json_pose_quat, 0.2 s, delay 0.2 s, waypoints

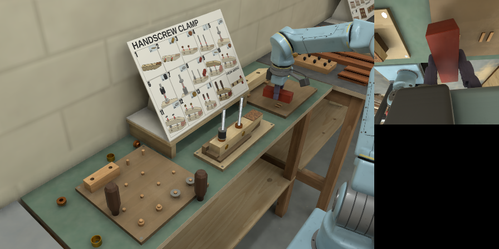R 451 -267 75, -1 0 -100, 14 -99 0, 31. Base. Camera 15 722 665, 54 -62 -57, -76 -65 0
{"arm": {"position": [0.451, -0.267, 0.075], "rotation": [0.001, 0.997, 0.072, -0.004], "gripper": 0.031}, "base": [0.000, 0.000, 0.000]}

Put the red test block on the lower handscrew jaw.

{"arm": {"position": [0.457, -0.172, 0.090], "rotation": [-0.001, 0.998, 0.068, -0.005], "gripper": 0.000}}
